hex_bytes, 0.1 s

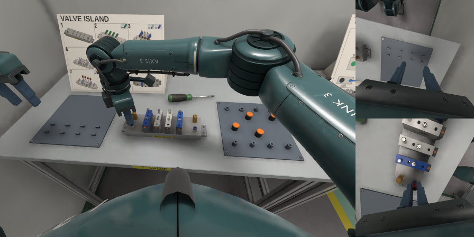R -155 362 324, 0 100 0, 43 0 -90, 11. L -410 270 308, 0 100 1, -100 0 7, 45. Base. Head 0 48. Camera 425, 0 74 67, 100 0 0

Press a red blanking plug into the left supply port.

7FE7F9819800800800FFF80080080080080080096E800800800800800
